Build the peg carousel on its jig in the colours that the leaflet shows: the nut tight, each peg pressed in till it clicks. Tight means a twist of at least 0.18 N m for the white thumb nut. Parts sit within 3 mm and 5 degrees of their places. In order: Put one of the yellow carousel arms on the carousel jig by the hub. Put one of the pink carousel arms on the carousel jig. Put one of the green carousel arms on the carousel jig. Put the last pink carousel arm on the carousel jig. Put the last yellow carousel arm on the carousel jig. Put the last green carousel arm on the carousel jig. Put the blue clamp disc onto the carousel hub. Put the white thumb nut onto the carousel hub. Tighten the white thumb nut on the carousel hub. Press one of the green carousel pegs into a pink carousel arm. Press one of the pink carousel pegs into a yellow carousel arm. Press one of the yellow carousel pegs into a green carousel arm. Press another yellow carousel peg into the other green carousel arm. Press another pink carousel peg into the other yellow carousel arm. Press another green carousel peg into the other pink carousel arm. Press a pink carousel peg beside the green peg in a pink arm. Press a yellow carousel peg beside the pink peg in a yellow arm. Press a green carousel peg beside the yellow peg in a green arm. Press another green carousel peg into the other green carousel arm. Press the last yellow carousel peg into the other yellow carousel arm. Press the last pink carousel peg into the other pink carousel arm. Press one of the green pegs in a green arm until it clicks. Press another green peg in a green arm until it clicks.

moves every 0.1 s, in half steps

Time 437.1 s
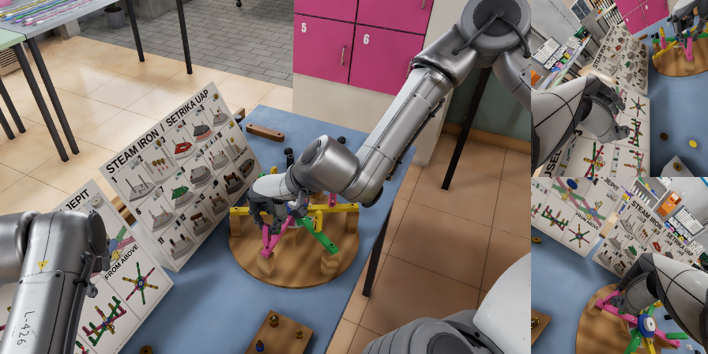C541 R497657395498600501414498552000t517538634i517560635m507549567r489547560e591565419 L427638351500600500507500400032t515473634i525425635m507425635r489456571e463591245

Rt502526489
Rt502526489
R504498498t502526489
Rt502526489
Rt502526489
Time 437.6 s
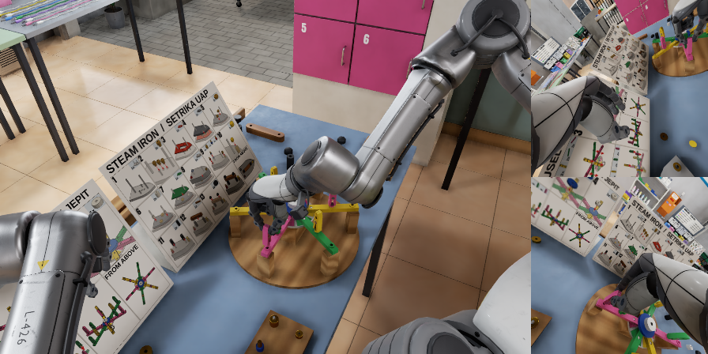C541 R497657395498600501414498552000t517538634i517560635m507549567r489547560e590566419 L428638351500600500507500400032t515473634i525425635m507425635r489456571e463591245

R503500500500498497500t502526489
R501500498498498496500t502526489
Rt502526489
R501500498t502526489
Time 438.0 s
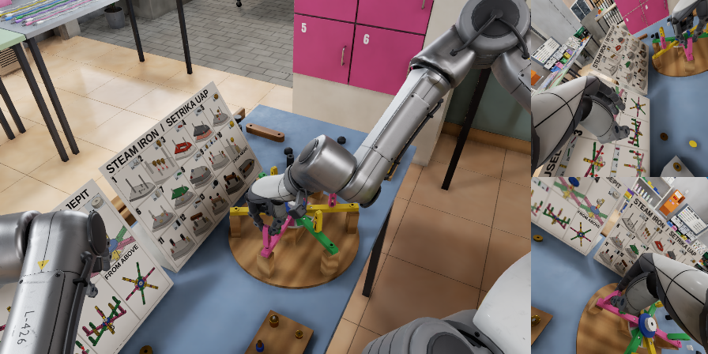C541 R497658395500600500414500551000t517538634i517560635m507549567r489547560e590566419 L427638351500600500507500400032t515473634i525425635m507425635r489456571e463591245

Rt502526489
R503502500t502526489
R503502500t502526489
R503502500t501526489
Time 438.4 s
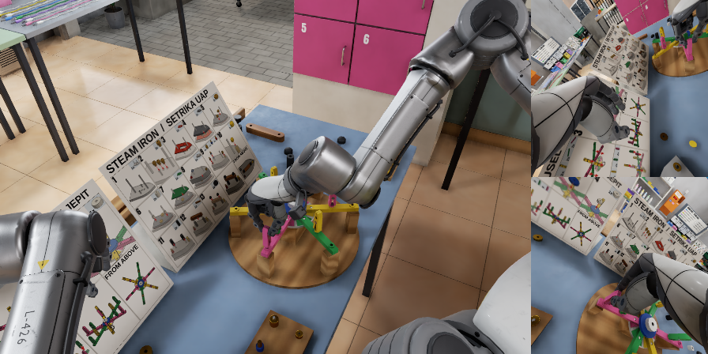C541 R496658395500600500414500551000t517538634i517560635m507549567r489547560e590566419 L428638351500600500507500400032t515473634i525425635m507425635r489456571e463591245

R503504500t501526489
Rt501526489
R503502500t501525489
Rt501525489
Rt501525489
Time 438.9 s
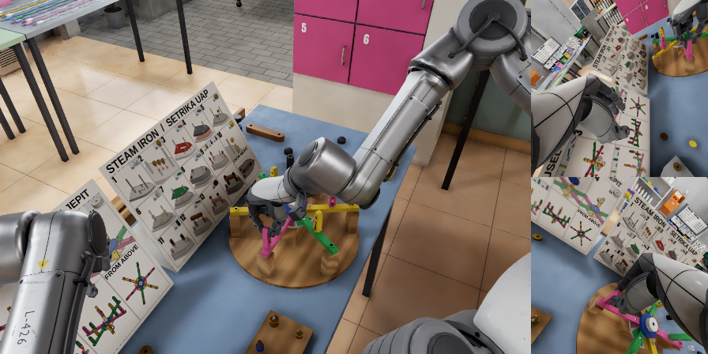C541 R496659395500600500414500551000t517538633i517560635m507549567r489547560e590567419 L428638351500600500507500400032t515473634i525425635m507425635r489456571e463591245

Rt501525490
Rt501525490
R506504499t501525490
R504506498t501525490
R503508500t501526490
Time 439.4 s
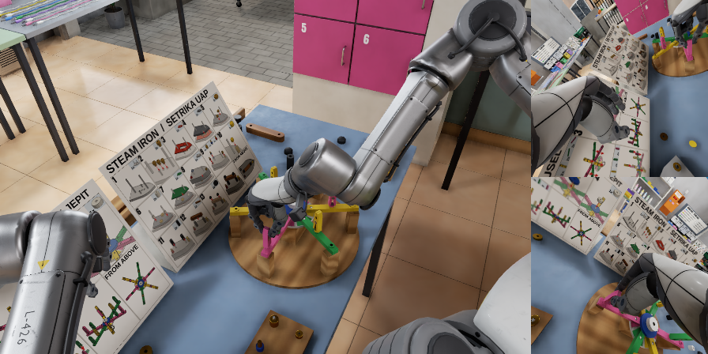C541 R497659395500600501414499551000t517538633i518560635m507549567r489547560e590567419 L428638351500600500507500400032t515473634i525425635m507425635r489456571e463591245

R503510500t501526490
R503512500t501526489
R503514500t501526489
R504514501t501525489
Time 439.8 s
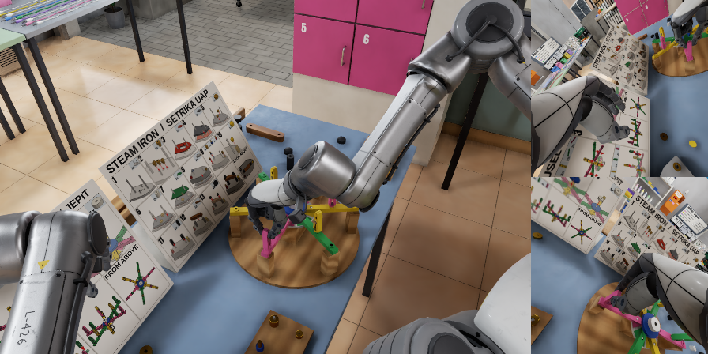C541 R496661395499600501414499551000t517538633i517560635m507549567r489547560e589568420 L428638351500600500507500400032t515473634i525425635m507425635r489456571e463591245

R504512501t501525490
Rt501525490
R503508500t501525490
R504502498t501525490
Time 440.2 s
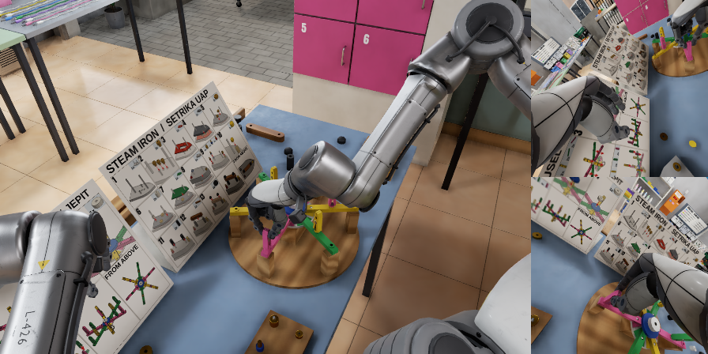C541 R496661395499600501414499551000t517538633i518560635m507549567r489547560e589569420 L428638351500600500507500400032t515473634i525425635m507425635r489456571e463590246

R504498498t501525490
R503494500t501525490
R504492498t501525490
Rt501526489
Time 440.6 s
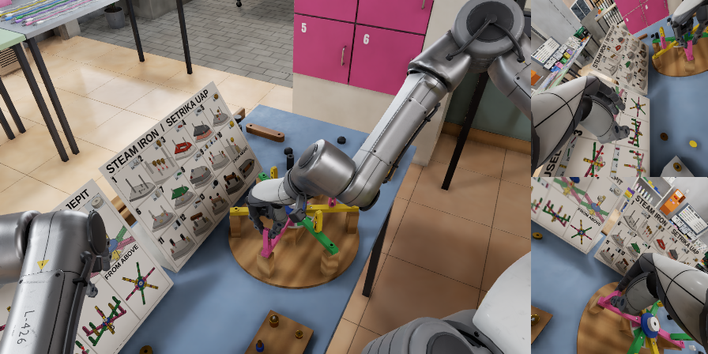C541 R497660395500600500414500551000t517538633i518560635m507549567r489547560e589568420 L427638351500600500507500400032t515473634i525425635m507425635r489456571e463591245

Rt501526489
R501496498t501526489
Rt501526490
Rt500513496i502487495
R503498500t500500499i500499500
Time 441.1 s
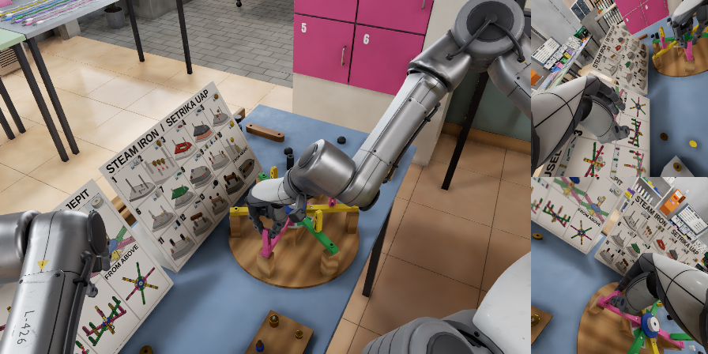C541 R496660395500600500414500551000t517538634i517560635m507549567r489547560e589568420 L427638351500600500507500400032t515473634i525425635m507425635r489456571e463591245

Rt500499500i500501500
hold
Ri500501500
R504496501t500500499
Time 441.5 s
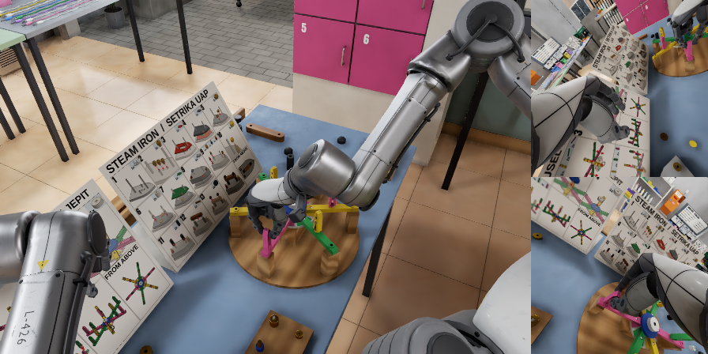C541 R496660395500600500414500551004t516536634i517562635m507549567r489547560e589568420 L427638351500600500507500400032t515473634i525425635m507425635r489456571e463591245

R504492501t499497499i499504499
R503486500t499496499i499505499
R503480497i499504499
R503474497t500499501i500503501m500499505r500498505e503480490
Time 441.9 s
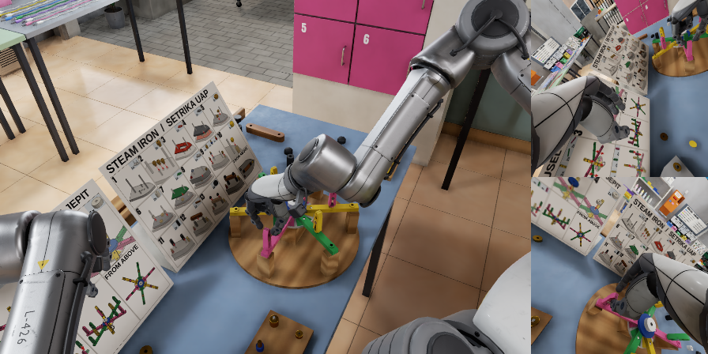C541 R497657395500600500414500551009t516532633i517567634m507549567r489547560e590566419 L428638351500600500507500400032t515473634i525425635m507425635r489456571e463591245

R506464502i500502501r500497507e510474488
R512452507m500499509r500497507e520468491
R526456521m500500505r500499506e533472504
R543470540m500501504e547480518
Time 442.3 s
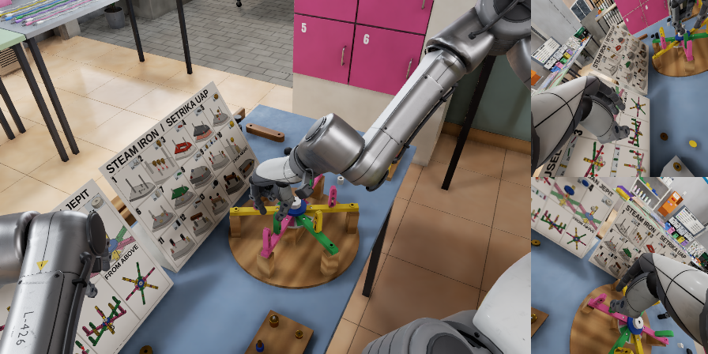C541 R500648399499600501414499551009t516532634i517569635m507547576r489543569e596559418 L427638351500600500507500400032t515473634i525425635m507425635r489456571e463591245

R557486554m500500502r500500503e560492531
R565494563m500500502e568500537
R568498565500498500500m500500502e572502538
R569500564m500500502e573502533
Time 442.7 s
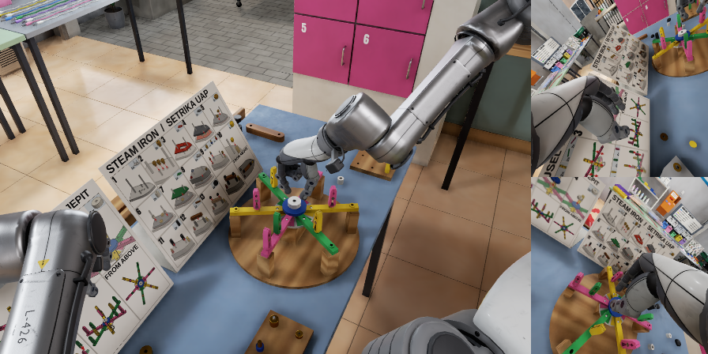C541 R514647413499600501413499550009t516532634i517569635m507548578r489543571e611558426 L428638351500600500507500400032t515473634i525425635m507425635r489456571e463591245

R568500565e573504528
R567502567m500500502
R567500567
R570500567498498499500
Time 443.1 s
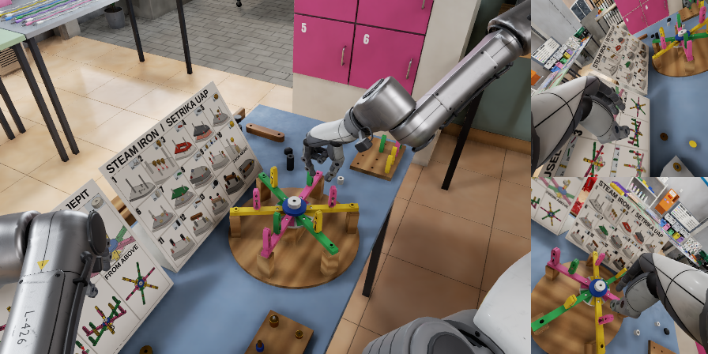C541 R528647428499600500413499550009t516532634i517569635m507547580r489543571e629560432 L428638351500600500507500400032t515473634i525425635m507425635r489456571e463591245

R571500565e572502509
R572500566
R571498565501500498500
R571502565
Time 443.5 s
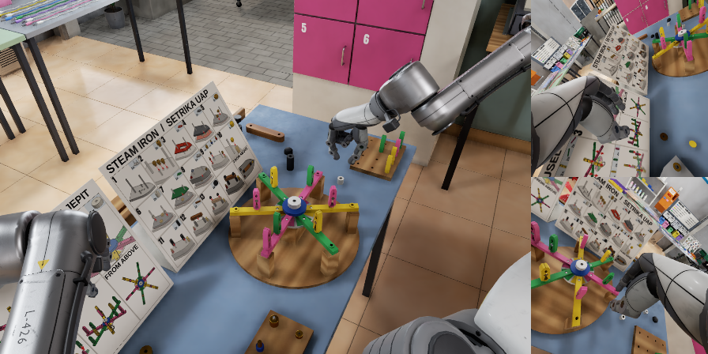C541 R542648441500600500413500549009t516532634i517569635m507548580r489543571e646561434 L428638351500600500507500400032t515473634i525425635m507425635r489456571e463590245

R569504564e559504497
R568502562500498500500
R568502562
R569502564
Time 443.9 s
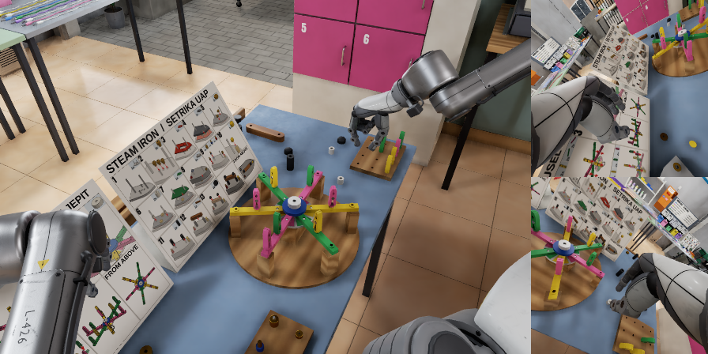C541 R559649457500600500412500548009t516532634i517569635m507548580r489543571e661563433 L428638351500600500507500400032t515473634i525425635m507425635r489456571e463591245

R570502567
R568502565e543514494
R568502565501500498500e541516494
R569504564
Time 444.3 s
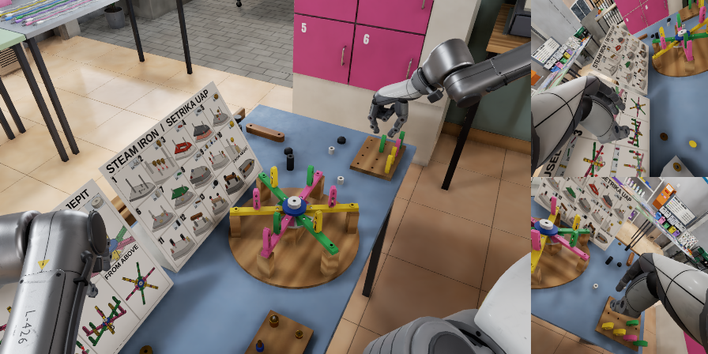C541 R573650472500600500412500548009t516532634i517569635m507548580r489543571e672566431 L428638351500600500507500400032t515473634i525425635m507425635r489456571e463591245

R563518559
R552542550e523542513
R536562535e512550523
R519574515
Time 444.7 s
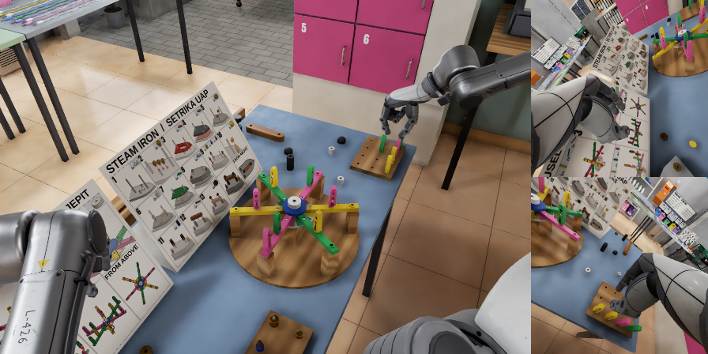C541 R583660481500600500412500548009t516532634i517569635m507548580r489543571e677573433 L428638351500600500507500400032t515473634i525425635m507425635r489456571e463591245

R506570502
R504558498
R501546498
R501540498
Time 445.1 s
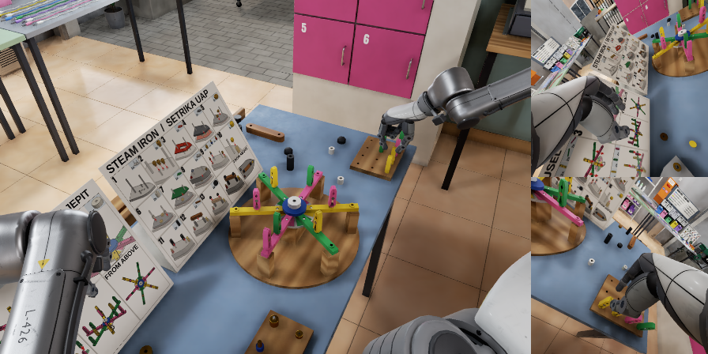C541 R583673481501600500412500548009t516532634i517569635m507548580r489543571e677581437 L428638351500600500507500400032t515473634i525425635m507425635r489456571e463590245

R503536500
R504528501
R506520499
R504514498
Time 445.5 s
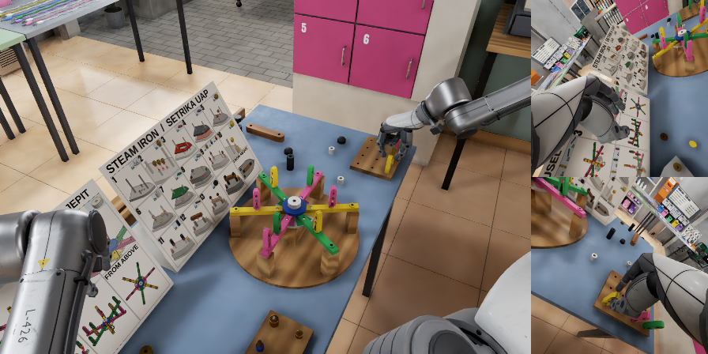C541 R584679482500600500412500548009t516532634i517569635m507548580r489543571e677587438 L428638351500600500507500400032t515473634i525425635m507425635r489456571e463590245

R503512500
R502510501
R501506498
hold
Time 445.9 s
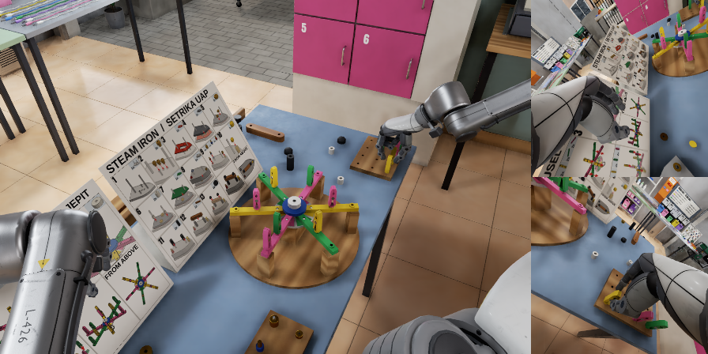C541 R583681482500600500412500548009t516532634i517569635m507548580r489543571e677589439 L428638351500600500507500400032t515473634i525425635m507425635r489456571e463590245

R501498498500498500500
R503498500
hold
hold
Rt501503500i500497500
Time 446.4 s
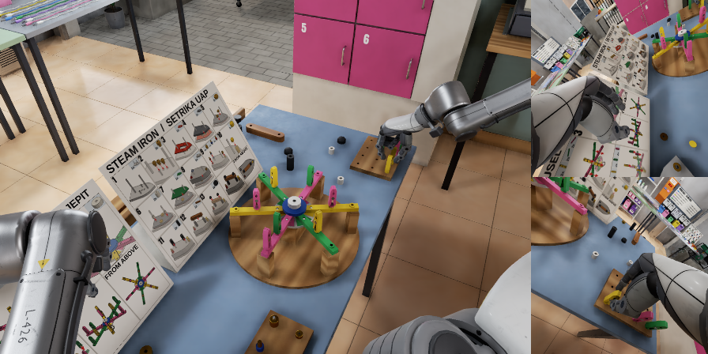C541 R583681482500600500412500547009t516532634i517569635m507548580r489543571e677588439 L428638351500600500507500400032t515473634i525425635m507425635r489456571e463590245

Rt501504500i500496500
Ri500496500
Rt500503500i500495500
Rt500503500i500496500
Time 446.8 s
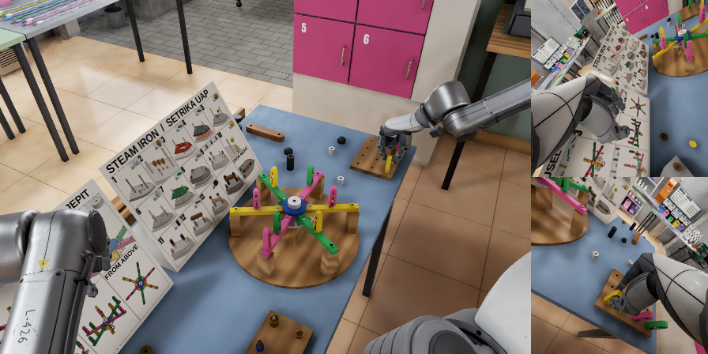C541 R584681482500600500412500547003t516536634i517563636m507548580r489543571e677588439 L428638351500600500507500400032t515473634i525425635m507425635r489456571e463590245

Rt501503500i501495500
Rt500504499i501495499
Rt501514495i502485494m500499497r500500498
Rt502524490i504476489r500500497
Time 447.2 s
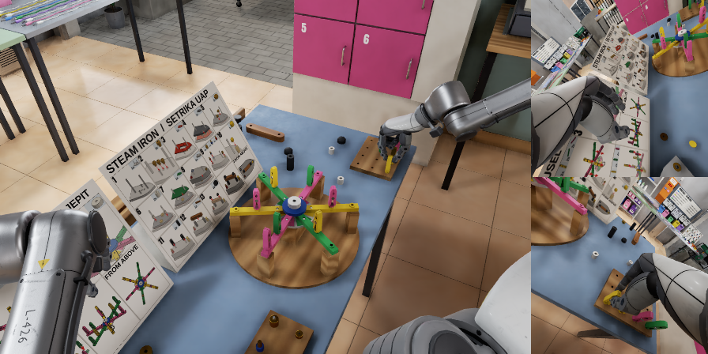C541 R584681482500600500412500547000t516538634i517561635m507547579r489543570e677588439 L428638351500600500507500400032t515473634i525425635m507425635r489456571e463590245

Rt503527488i505475487m500500496r500500497
Rt503527489i505474488m500500497r500500497
Rt503526489m500500497r500500497
Rt503526489m500500497r500500497
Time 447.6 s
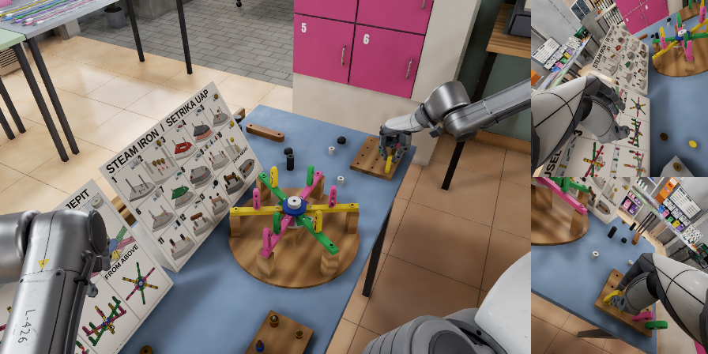C541 R584681482500600500412500547000t517539634i517561635m507547575r489544566e677588439 L428638351500600500507500400032t515473634i525425635m507425635r489456571e463590245

Rt503526489m500500497r500500497
Rt503526489m500500497r500501497
R501496498t503526489m500500497r500501497
R501494498t503526489m500500497
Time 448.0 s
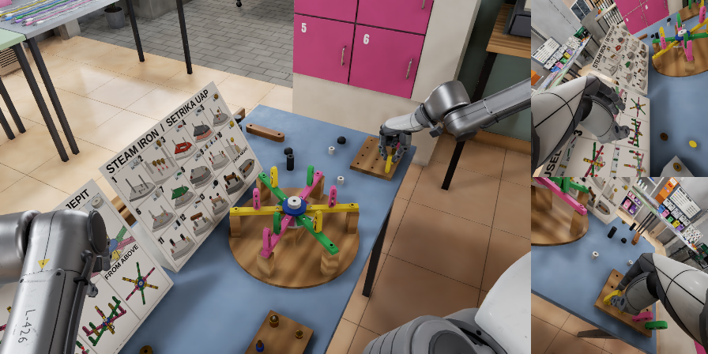C541 R583681482500600500412500547000t517539634i517561635m507547571r489544562e677588439 L428638351500600500507500400032t515473634i525425635m507425635r489456571e463590245

R503492497t503526489m500500497r500501498
R503488497t503526489m500501497
R503484500t503526489r500501499
R504480498t503526489r500502499
